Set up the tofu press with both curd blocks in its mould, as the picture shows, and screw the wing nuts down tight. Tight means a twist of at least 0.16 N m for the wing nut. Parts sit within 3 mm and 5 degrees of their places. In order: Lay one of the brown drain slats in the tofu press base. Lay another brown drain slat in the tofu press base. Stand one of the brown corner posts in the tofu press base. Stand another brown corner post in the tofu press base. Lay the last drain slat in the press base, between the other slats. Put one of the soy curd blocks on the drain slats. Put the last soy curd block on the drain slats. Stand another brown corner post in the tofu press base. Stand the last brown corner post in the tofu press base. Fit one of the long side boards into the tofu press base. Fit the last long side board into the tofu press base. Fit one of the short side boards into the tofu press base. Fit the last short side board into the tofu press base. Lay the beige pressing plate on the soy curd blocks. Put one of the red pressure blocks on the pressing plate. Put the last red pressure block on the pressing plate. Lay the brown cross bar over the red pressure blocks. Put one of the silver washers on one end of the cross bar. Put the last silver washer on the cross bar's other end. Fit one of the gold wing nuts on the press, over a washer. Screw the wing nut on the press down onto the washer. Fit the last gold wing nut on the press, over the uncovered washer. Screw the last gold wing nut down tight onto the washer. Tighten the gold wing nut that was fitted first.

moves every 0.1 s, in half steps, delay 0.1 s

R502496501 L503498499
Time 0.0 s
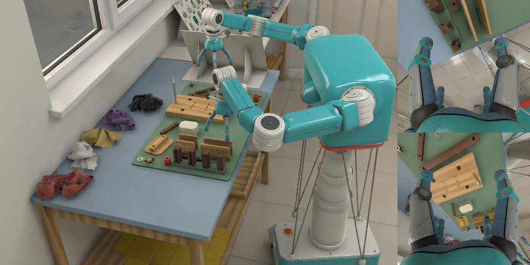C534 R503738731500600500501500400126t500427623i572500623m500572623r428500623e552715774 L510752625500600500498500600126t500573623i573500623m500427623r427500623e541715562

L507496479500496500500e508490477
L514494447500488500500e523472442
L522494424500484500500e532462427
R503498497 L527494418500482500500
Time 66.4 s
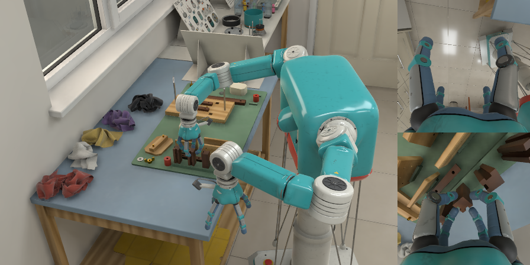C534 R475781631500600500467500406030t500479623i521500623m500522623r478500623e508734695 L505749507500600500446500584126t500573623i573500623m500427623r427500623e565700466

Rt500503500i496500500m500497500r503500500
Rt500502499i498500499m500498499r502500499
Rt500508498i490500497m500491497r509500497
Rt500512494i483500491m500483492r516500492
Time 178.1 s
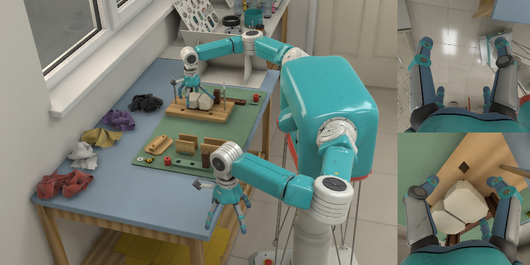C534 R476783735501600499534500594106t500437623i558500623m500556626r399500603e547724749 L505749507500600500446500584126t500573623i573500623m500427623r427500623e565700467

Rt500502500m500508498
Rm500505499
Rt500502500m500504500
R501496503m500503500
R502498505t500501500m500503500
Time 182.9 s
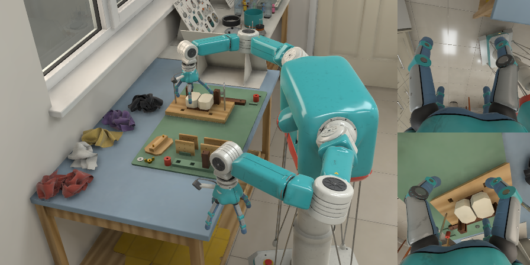C534 R475767713500600500501500600107t500444623i552500623m500565624r425500621e540721745 L505749507500600500446500584126t500573623i573500623m500427623r427500623e565700467

R509496434500468500500i488500500m500490499r515500501
R509494430500466500500t500501500i488500500m500489500r513500500e474504480
R510494428500464500500t500502500i488500500m500488500r512500500
R512498427500464500500t500505500i488500500m500487500r512500500
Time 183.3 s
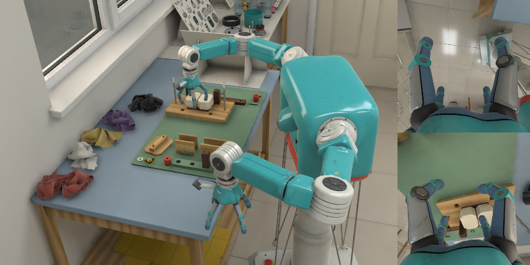C534 R477766699500600500477500597092t500447624i538500623m500553623r447500623e534722741 L505749507500600500446500584126t500573623i573500623m500427623r427500623e565699466

R515500426500464500500t500507500i488500500m500488500r512500500
R516498424500466500500t500509500i495500500m500488500r512500500
R516496424500464500500t500509500i495500500m500488500r512500500
R515496426499464502500t500511500m500488500r512500500
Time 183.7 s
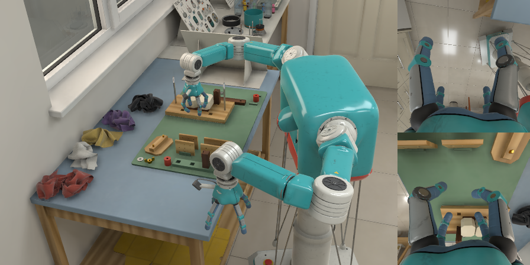C534 R480767682500600500452500587069t500456624i527500623m500539623r460500623e527725734 L505749507500600500446500584126t500573623i573500623m500427623r427500623e565700466

R516496428498464499500t500512500m500488500r512500500
R518498429498464499500t500513500m500495500r510500500
R514500428500466500500m500495500r505500500
R512500427500466500500t500506500r504500500
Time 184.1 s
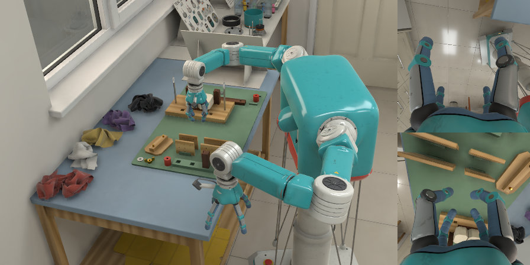C534 R483767666500600500429500571044t500470624i525500623m500528623r473500623e520727725 L505749507500600500446500584126t500573623i573500623m500427623r427500623e565700466

R513496425500464500500t500503499i496500499m500495499r504500499e466492453
R514492423499464502500t500507497i489500496m500489496r511500496e466476453
R512490422499464502500t500501500i501500500m500499500r501500500
R512492422500466500500m500502501r498500501
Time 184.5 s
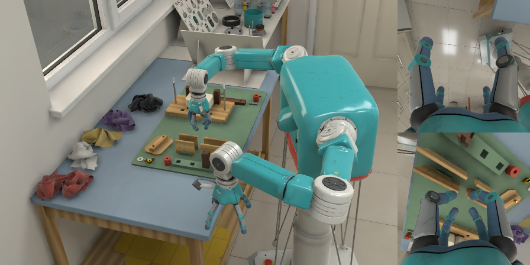C534 R485767650499600500413499549030t500477622i519500621m500520621r480500621e513725714 L505749507500600500446500584126t500573623i573500623m500427623r427500623e565700466

R512494422500472500500i506500502m500505502
R513494425500480500500
R512496431
R512500442e484496452
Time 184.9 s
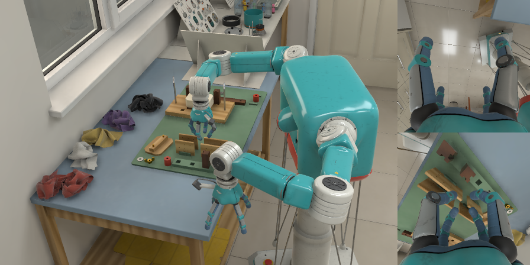C534 R488766633500600500405500532036t500475623i524500623m500524623r476500623e508725700 L505749507500600500446500584126t500573623i573500623m500427623r427500623e565700466

R508510462
R505518485
R501520498
R502522501
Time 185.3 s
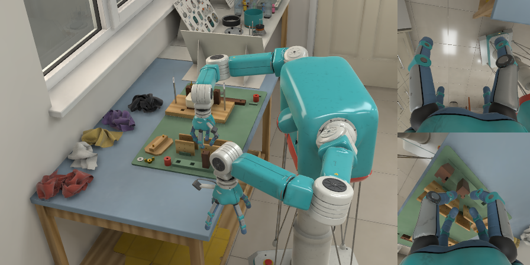C534 R489769626500600500405500533036t500475623i524500623m500524623r476500623e507726696 L505749507500600500446500584126t500573623i573500623m500427623r427500623e565700467

R502518501
R502512501
R501508503
R499508502
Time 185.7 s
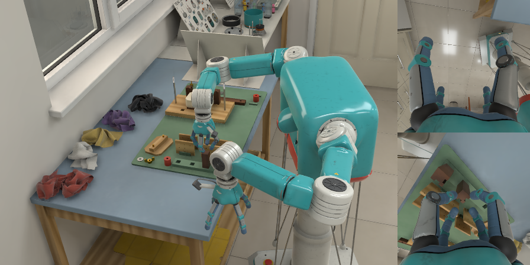C534 R489774626500600500405500532036t500475623i524500623m500524623r476500623e507728696 L505749507500600500446500584126t500573623i573500623m500427623r427500623e565700467

R500506500
R501504498
R503502499
R503502499
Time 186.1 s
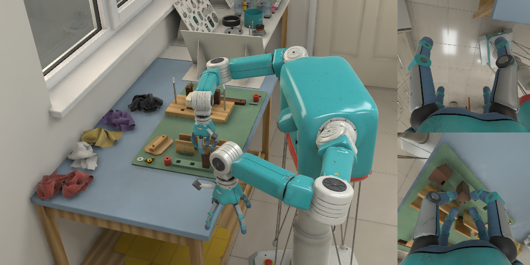C534 R488776626500600500405500532036t500475623i524500623m500524623r476500623e507729696 L505749507500600500446500584126t500573623i573500623m500427623r427500623e565700467

R503502499
hold
R502498501
R502498501
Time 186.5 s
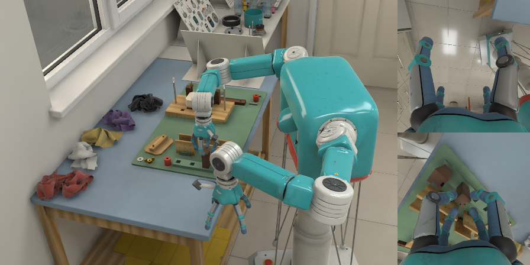C534 R489777626500600500405500532036t500475623i524500623m500524623r476500623e507730696 L505749507500600500446500584126t500573623i573500623m500427623r427500623e565700467

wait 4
R503500503
hold
R501502503
R502502501
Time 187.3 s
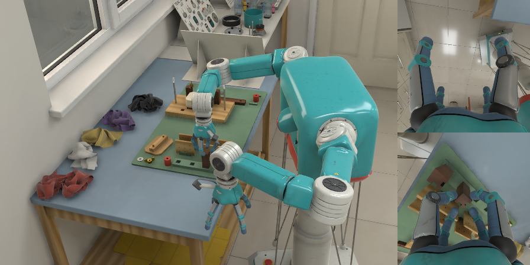C534 R489777626500600500405500533036t500475623i524500623m500524623r476500623e507730697 L505749507500600500446500584126t500573623i573500623m500427623r427500623e565700467

R501504503
R499504502
R500504500
R501504498
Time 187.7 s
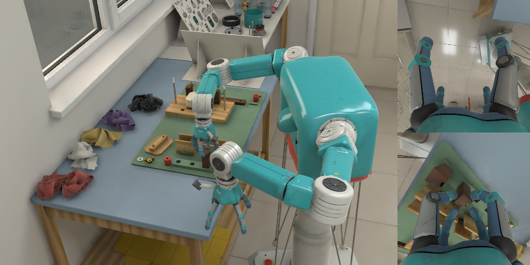C534 R489779627500600500405500533036t500475623i524500623m500524623r476500623e508731697 L505749507500600500446500584126t500573623i573500623m500427623r427500623e565700467

R502504501
R502504501
R502504501
R502504501
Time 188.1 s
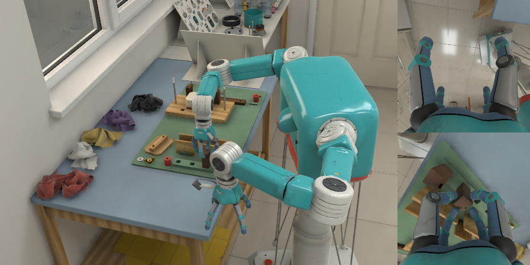C534 R489781627500600500405500533036t500475623i524500623m500524623r476500623e508732697 L505749507500600500446500584126t500573623i573500623m500427623r427500623e565700467

hold
hold
hold
Rt500509500i492500500m500492500r508500500
Rt500504499i498500499m500497499r502500499
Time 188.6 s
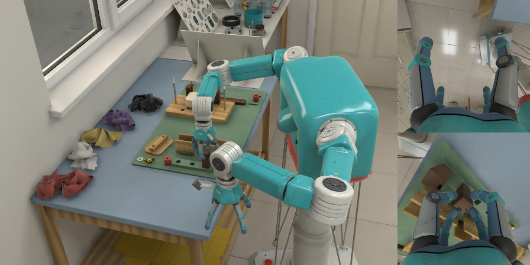C534 R489781627500600500405500532033t500477623i523500623m500523623r477500623e508732697 L505749507500600500446500584126t500573623i573500623m500427623r427500623e565700467

Rt500507497i490500496m500490496r509500496
Rt500505500i495500500m500495500r505500500
Rt500503501i498500501m500498501r502500501
Rt500499500i501500500m500501500r499500500
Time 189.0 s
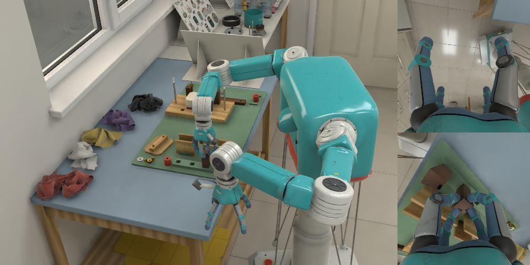C534 R489781627500600500405500532022t500482623i518500623m500518623r482500623e508732697 L505749507500600500446500584126t500573623i573500623m500427623r427500623e565700467

Rt500504496i492500495m500492495r507500495
Rt500510494i484500491m500485491r514500492
Rt500511494i484500491m500484492r515500492
Ri485500492m500487493r513500494
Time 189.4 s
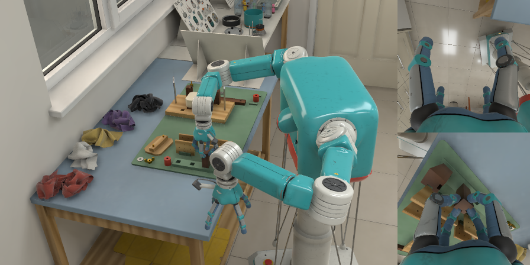C534 R489781627500600500405500533018t500483621i517500621m500514620r485500620e508732697 L505749507500600500446500584126t500573623i573500623m500427623r427500623e565700467

Rt500511495i484500492m500488494
Rm500490495
Rr510500495
Rt500509496i486499494m501493497r506499497
Ri486499494m501493497r506499497
Ri486499493m501493496r507499497
R500496500500498500500i486499493m501492496r507499497
Ri486499493m501492496r507499497
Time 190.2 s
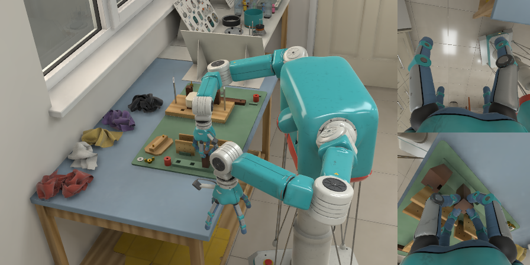C534 R489781627500600500405500532017t500483622i517500621m500513620r487500620e508732697 L505749507500600500446500584126t500573623i573500623m500427623r427500623e565700467

Ri486499493m502493497r507499497
R503490499i486498493m502493497r507498497
R501478498i486498493m502493497r507498497
R500464500i486498493m502492497r507498497
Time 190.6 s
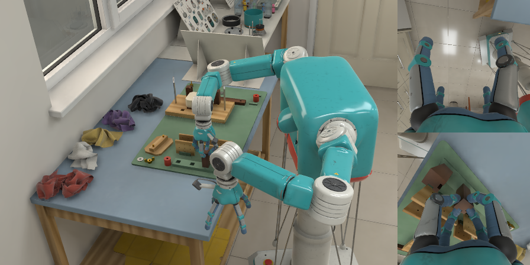C534 R489780627500600500405500532017t500483622i517500621m500513621r487500620e508732697 L505749507500600500446500584126t500573623i573500623m500427623r427500623e565700467

R499452502i486498493m502493497r507498497
R502442501i486498492m502493496r507498496
R503436499i486498492m503493496r507498496
R502432501i486498492m503493496r507498496
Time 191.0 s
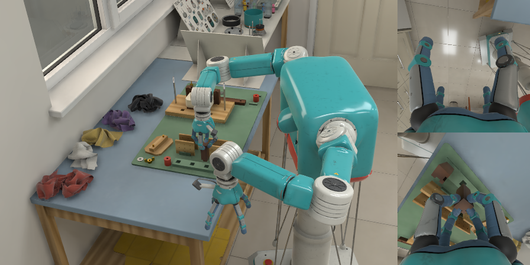C534 R488768627500600500405500532017t500483622i517500621m500513620r487500620e507726696 L505749507500600500446500584126t500573623i573500623m500427623r427500623e565700467

R501432507t500510495i486497493m503493497r506497497e497444507
R497442523500506500500i486497493m503494497r506497497e501440522
R489460541500512500500i485497493m503494497r506497497
R481478555500520500500i485497492m503494497r506497497 L502498501
